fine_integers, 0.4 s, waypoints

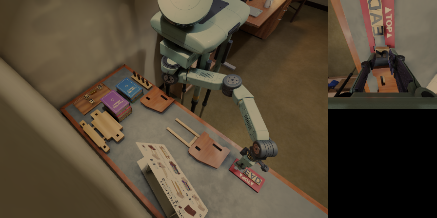R 369 618 88, 0 -2 -100, 99 -11 0, 33. Base. Camera 805 473 1004, -38 -37 -85, -67 74 -2
36945,61773,8798,23341,20849,-186,3308,0,0,0

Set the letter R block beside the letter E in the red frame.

36399,63881,7133,22334,22158,-27,2228,1,14,1
